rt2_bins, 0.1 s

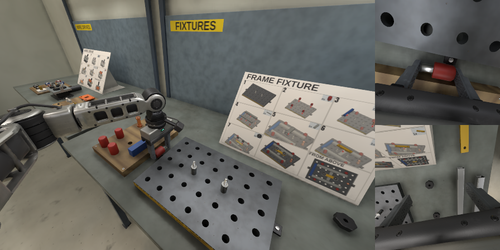R 432 -340 216, 0 0 -100, -20 -98 0, 110. L 467 256 16, 0 0 -100, -96 29 0, 67. Base. Head 19 34. Camera 124 29 403, 78 27 -56, 32 -95 0

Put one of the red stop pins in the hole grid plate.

0 128 128 128 128 128 128 0 128 128 128 128 128 128 140 128 128 128 128 128
